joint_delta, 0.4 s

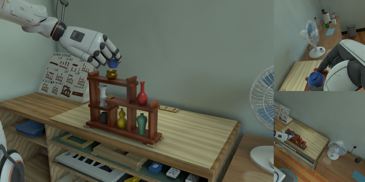R joints -34 -13 111 -90 96 130, 568 59 341, 78 -7 -62, -9 -100 0, 24, tips 21 36 176, 21 97 178, 9 64 89, -14 61 80, -31 59 73. Torso joints 395. Base. Camera -153 -505 475, 82 51 -28, 53 -85 0

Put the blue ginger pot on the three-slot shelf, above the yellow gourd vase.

R448535571490539617485t501514497i502486497m500499501r500500499l501500500 B500500500
